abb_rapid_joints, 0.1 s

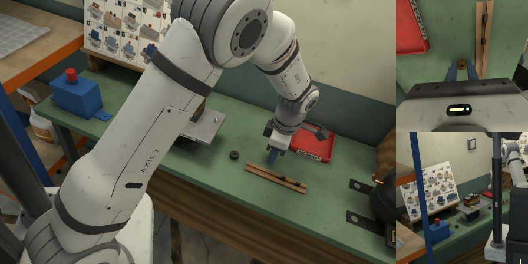R joints -34 34 103 0 43 -117, 503 299 28, 0 0 -100, -49 -87 0, 23. Torso joints 455. Base. Camera 206 -188 648, 11 68 -72, 99 -8 8
MoveAbsJ [-34.0,33.9,103.2,0.0,43.0,-116.6], vmax, fine, tool0;
g_MoveTo 22.6;
Set_torso [455.1];
Set_base [0.0,0.0,0.0];

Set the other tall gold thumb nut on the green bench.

MoveAbsJ [-34.0,34.0,103.2,0.1,42.8,-116.7], vmax, fine, tool0;
g_MoveTo 37.6;
Set_base [0.1,0.0,0.0];
